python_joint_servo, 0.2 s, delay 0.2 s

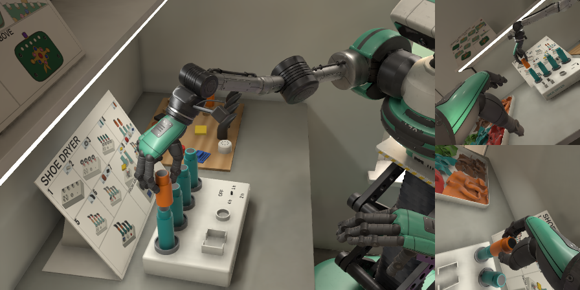R joints 99 0 -32 27 29 -75 10, 768 -113 239, -1 1 -100, 100 8 0, 28, tips 15 25 124, 24 68 125, 6 68 125, -10 42 56, -22 42 51. L joints 32 47 7 109 94 -63 -31, 553 246 251, 41 -46 -79, -52 59 -62, 96, tips 15 12 123, 21 -106 124, 4 -106 125, -13 -107 122, -28 -104 102. Torso joints 190. Base. Camera 1053 578 806, -43 -72 -54, -86 51 1
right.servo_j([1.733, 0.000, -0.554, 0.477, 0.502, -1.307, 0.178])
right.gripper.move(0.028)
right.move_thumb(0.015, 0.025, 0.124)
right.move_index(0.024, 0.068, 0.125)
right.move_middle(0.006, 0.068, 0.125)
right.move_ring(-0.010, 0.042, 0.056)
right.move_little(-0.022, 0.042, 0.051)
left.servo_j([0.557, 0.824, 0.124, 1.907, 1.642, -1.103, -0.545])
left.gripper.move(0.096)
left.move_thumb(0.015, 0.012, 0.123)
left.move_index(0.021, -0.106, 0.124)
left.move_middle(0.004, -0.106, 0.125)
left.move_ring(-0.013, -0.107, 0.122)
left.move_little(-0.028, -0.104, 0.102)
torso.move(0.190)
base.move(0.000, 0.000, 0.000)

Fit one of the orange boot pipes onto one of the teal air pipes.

right.servo_j([1.708, 0.007, -0.552, 0.501, 0.501, -1.299, 0.183])
right.gripper.move(0.013)
right.move_thumb(0.017, 0.049, 0.117)
right.move_index(0.022, 0.054, 0.121)
right.move_middle(0.005, 0.055, 0.120)
